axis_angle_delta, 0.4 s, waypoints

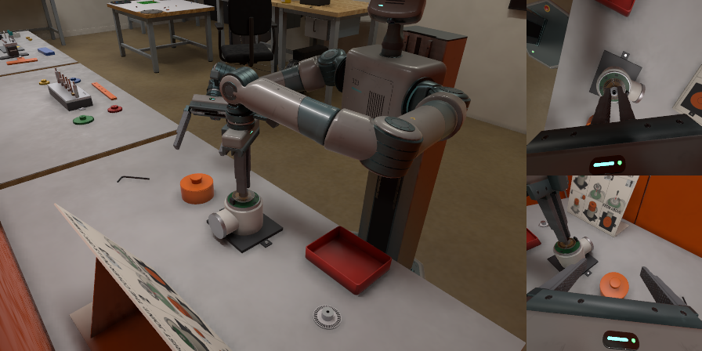R 680 -81 158, 60 58 -55, 69 -72 0, 128. L 648 123 133, 0 0 -100, 75 67 0, 16. Base. Camera 1019 852 665, -43 -73 -52, -86 51 0

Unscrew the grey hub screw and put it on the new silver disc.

right position: 0.0 0.0 0.0
left position: 0.0 0.0 0.0; rotation: 0.00 0.00 1.00 11.4; gripper: 0.0
